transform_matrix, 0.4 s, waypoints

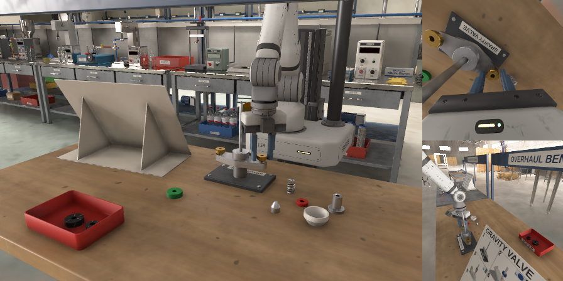R 456 79 86, 0 0 -100, -65 76 0, 35. Base. Camera 1275 421 420, -81 -50 -31, -52 85 -1
matrix: -0.760 -0.650 -0.001 0.456 -0.650 0.760 -0.003 0.079 0.003 -0.002 -1.000 0.086; gripper: 0.035
base: 0.000 0.000 0.000

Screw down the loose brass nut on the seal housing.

matrix: -0.628 -0.778 -0.001 0.456 -0.778 0.628 -0.003 0.079 0.003 -0.001 -1.000 0.087
